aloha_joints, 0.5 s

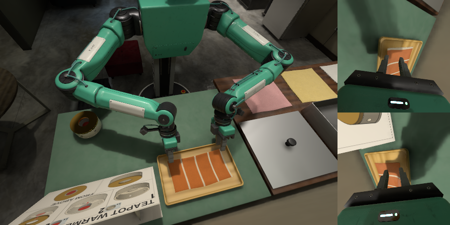R joints 84 35 -89 98 -123 76 -23, 705 -146 62, 50 -1 -86, -86 0 -50, 30. L joints 83 28 -88 95 55 -78 -19, 704 86 64, 51 0 -86, 86 1 51, 30. Torso joints 534. Base. Camera 877 -215 711, -51 15 -85, 22 97 4
[1.447, 0.485, -1.528, 1.659, 0.954, -1.369, -0.337, 0.28, 1.462, 0.610, -1.549, 1.703, -2.154, 1.319, -0.400, 0.28, 0.534, 0.000, 0.000, 0.000]

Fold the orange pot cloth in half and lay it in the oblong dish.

[1.583, 0.523, -1.464, 1.812, 1.092, -1.528, -0.287, 0.45, 1.588, 0.658, -1.471, 1.860, -2.023, 1.489, -0.364, 0.46, 0.534, 0.000, 0.000, 0.000]
